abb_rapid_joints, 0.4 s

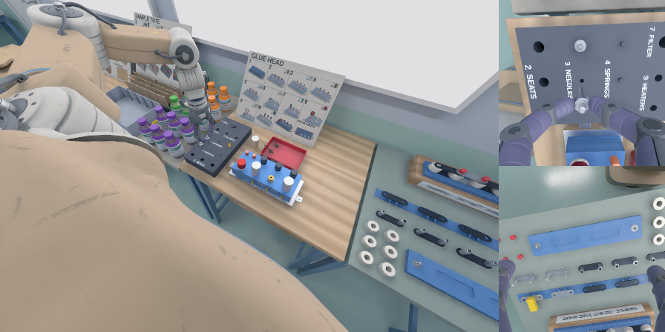R joints 131 2 136 76 53 51 102, 452 -431 275, 0 0 -100, 0 100 0, 126, tips 0 -74 146, 0 74 147. L joints 103 77 -117 102 -75 -1 -53, 301 506 81, 0 0 -100, 97 23 0, 12, tips 0 14 146, 0 -14 146. Torso joints 610. Base. Head 44 55. Camera 68 52 579, 41 40 -82, 70 -72 0
T_ROB_R: MoveAbsJ [131.5,2.5,136.0,75.6,53.0,51.0,102.1], vmax, fine, tool0;
T_ROB_R: g_MoveTo 126.1;
T_ROB_R: Set_thumb [0.0,-74.4,146.1];
T_ROB_R: Set_index [0.0,73.6,146.7];
T_ROB_L: MoveAbsJ [102.9,77.1,-117.2,102.2,-74.6,-0.5,-52.6], vmax, fine, tool0;
T_ROB_L: g_MoveTo 11.9;
T_ROB_L: Set_thumb [0.0,14.5,145.8];
T_ROB_L: Set_index [0.0,-14.0,146.2];
Set_torso [610.2];
Set_base [0.0,0.0,0.0];
Set_head [44.1,55.1];

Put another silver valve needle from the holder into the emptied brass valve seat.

T_ROB_R: MoveAbsJ [131.4,2.5,136.0,75.5,53.0,51.0,102.1], vmax, fine, tool0;
T_ROB_L: MoveAbsJ [108.0,76.5,-113.2,106.0,-83.2,2.2,-48.0], vmax, fine, tool0;
T_ROB_L: g_MoveTo 0.0;
T_ROB_L: Set_thumb [0.0,8.5,142.8];
T_ROB_L: Set_index [0.0,-5.0,143.2];
